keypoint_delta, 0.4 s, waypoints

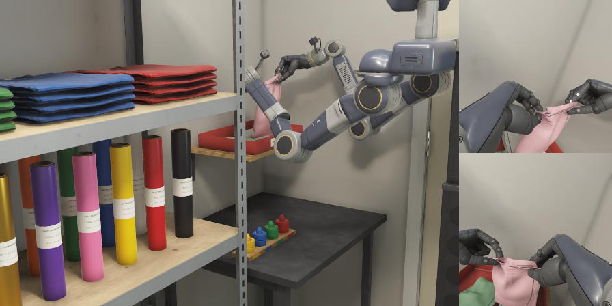R 178 212 2153, -62 77 -16, -63 -37 68, 0, tips 15 38 125, 23 50 125, 4 50 126, -10 43 56, -22 42 51. L 108 227 2089, 55 45 70, 64 31 -70, 0, tips 15 -42 122, 23 -55 124, 5 -53 124, -10 -43 56, -22 -41 51. Base. Camera 1490, 0 22 97, 100 2 0

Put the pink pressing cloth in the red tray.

R521603470522506476521512477t503526489i497488495m501490494r500500500l500500500 L532596461502508493500513493t503484492i498509496m500508496r500500500l500500500 B500500500
